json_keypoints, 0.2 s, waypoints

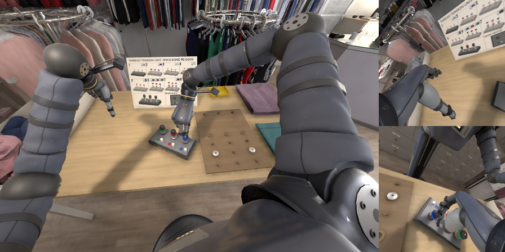R 451 -200 111, 0 0 -100, -66 75 0, 18, tips 15 31 124, 23 64 125, 6 65 125, -10 43 56, -22 42 51. L 609 47 237, 0 0 -100, -100 0 0, 96, tips 15 12 123, 21 -106 124, 4 -106 125, -13 -107 122, -28 -104 102. Base. Camera 120 -37 545, 59 -32 -74, -47 -88 0
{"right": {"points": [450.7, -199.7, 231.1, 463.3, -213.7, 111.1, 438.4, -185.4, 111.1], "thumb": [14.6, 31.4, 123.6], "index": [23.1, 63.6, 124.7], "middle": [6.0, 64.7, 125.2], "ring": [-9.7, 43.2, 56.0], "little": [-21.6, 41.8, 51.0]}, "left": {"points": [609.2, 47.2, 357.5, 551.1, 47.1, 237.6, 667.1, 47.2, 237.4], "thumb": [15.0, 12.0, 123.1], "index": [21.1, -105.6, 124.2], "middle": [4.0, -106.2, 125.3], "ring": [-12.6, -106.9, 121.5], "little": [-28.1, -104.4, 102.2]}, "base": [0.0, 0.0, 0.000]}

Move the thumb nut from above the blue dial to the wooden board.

{"right": {"points": [462.3, -217.5, 230.4, 467.6, -227.6, 110.4, 457.2, -207.3, 110.4], "thumb": [15.3, 41.9, 120.7], "index": [22.5, 59.8, 123.8], "middle": [5.8, 58.1, 122.9], "ring": [-9.8, 43.4, 55.6], "little": [-21.2, 41.8, 51.1]}, "left": {"points": [609.0, 47.2, 357.7, 550.8, 47.1, 237.7, 666.8, 47.2, 237.6]}, "base": [0.9, 0.0, 0.000]}
